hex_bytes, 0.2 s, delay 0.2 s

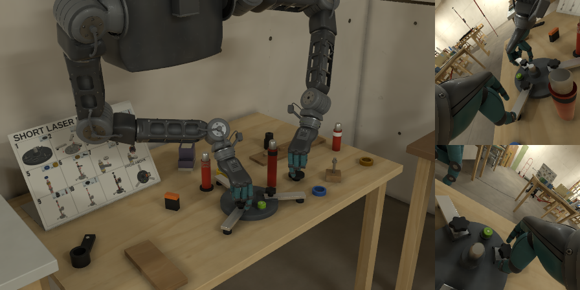R 53 754 1206, 0 100 0, 53 0 -85, 30, tips 14 16 124, 15 77 125, 6 44 71, -10 40 64. L 231 702 1300, 0 100 0, 49 0 87, 18, tips 16 -24 124, 15 -70 126, 7 -43 74, -10 -40 66. Base. Camera 805, -1 42 91, 100 2 0

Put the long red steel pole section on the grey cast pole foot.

7F28007B4800800800B2D800800800800800800800800800800800800800800800800800800CFB800800800800800800800800800800800800800800800
